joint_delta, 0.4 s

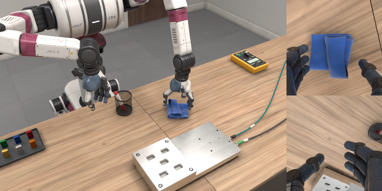R joints 117 38 71 110 -79 -78 -57, 509 -149 207, 0 0 -100, -57 82 0, 39, tips 0 -29 145, 23 28 147, 0 28 147, -23 27 147. L joints 131 2 2 99 1 -25 57, 543 231 60, -3 -5 -100, -51 -86 6, 98, tips 0 58 145, 23 -58 147, 0 -58 147, -23 -58 147. Torso joints 177. Camera 1339 -414 920, -68 39 -62, 51 86 -1

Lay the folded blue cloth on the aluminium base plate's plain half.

Rt500501500i500500500m500500500r500500500 L509428470525506552539502t500501500i500499500m500499500r500499500
